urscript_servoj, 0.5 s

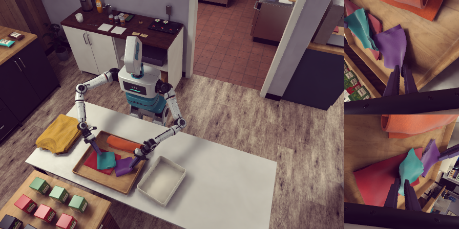R joints 95 32 -127 69 -17 27 4, 647 -101 55, 35 66 -67, 13 67 73, 15. L joints 46 40 -46 84 67 -53 -121, 651 188 46, 55 -45 -70, -33 65 -68, 11. Torso joints 334. Base. Camera 1341 803 1721, -59 -24 -77, -36 93 -1
servoj([1.6605, 0.5571, -2.2128, 1.2116, -0.2888, 0.4798, 0.0765]) # right
rq_move(225) # right
servoj([0.8113, 0.7055, -0.7997, 1.4617, 1.1616, -0.9206, -2.1067]) # left
rq_move(233) # left
set_torso([0.334])
set_base([0.000, 0.000, 0.0000])

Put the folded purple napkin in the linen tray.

servoj([1.6814, 0.5681, -2.2213, 1.2375, -0.2932, 0.4737, 0.0881]) # right
rq_move(215) # right
servoj([0.8173, 0.7148, -0.8005, 1.4864, 1.1517, -0.9393, -2.0845]) # left
rq_move(215) # left
set_base([0.000, 0.000, -0.0002])
